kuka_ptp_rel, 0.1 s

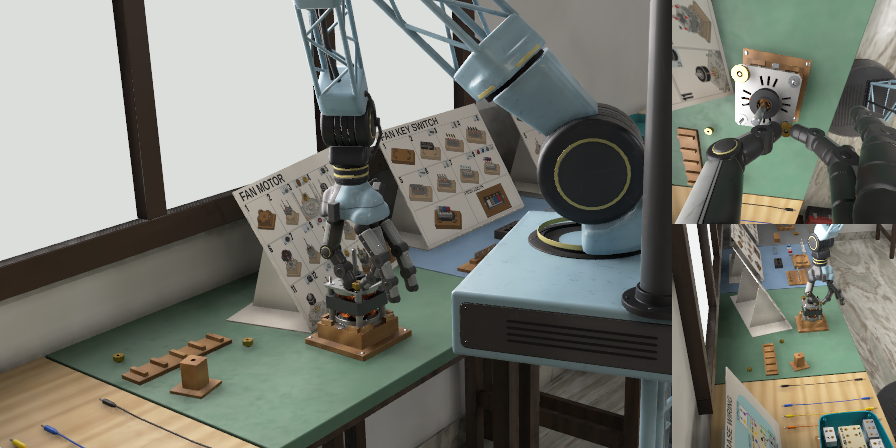R joints -12 41 -46 128 56 35 112, 509 -228 937, 1 0 -100, -99 16 -1, 9, tips 0 -14 176, 30 94 176, 0 18 176, -30 95 176. Torso joints 580. Base. Camera -185 1257 1524, 42 -86 -29, -90 -42 -6

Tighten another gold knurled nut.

GRIP(6.1)
SET_thumb({thumb_x 0.0, thumb_y -5.1, thumb_z 1.6})
SET_index({index_x 0.0, index_y 1.6, index_z -0.6})
SET_middle({middle_x 0.0, middle_y 4.1, middle_z 1.5})
SET_ring({ring_x 0.0, ring_y 1.7, ring_z -0.6})
